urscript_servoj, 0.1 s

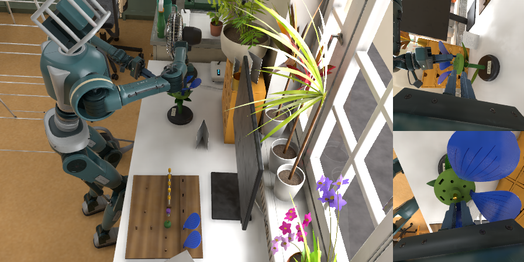R joints 91 3 -99 65 -89 97 -16, 506 -25 941, -6 -26 -96, 98 -20 0, 13. L joints 26 69 -60 128 -145 3 -70, 401 109 946, 54 -80 -24, -14 20 -97, 11. Torso joints 403. Base. Camera -127 -1315 2111, 35 61 -71, 89 -44 6
servoj([1.5926, 0.0505, -1.7329, 1.1430, -1.5556, 1.6902, -0.2808]) # right
rq_move(225) # right
servoj([0.4471, 1.1998, -1.0391, 2.2350, -2.5276, 0.0496, -1.2277]) # left
rq_move(229) # left
set_torso([0.403])
set_base([0.000, 0.000, 0.0000])

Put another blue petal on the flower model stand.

servoj([1.5889, 0.0498, -1.7351, 1.1418, -1.5582, 1.6867, -0.2808]) # right
rq_move(236) # right
set_base([0.000, 0.000, -0.0002])
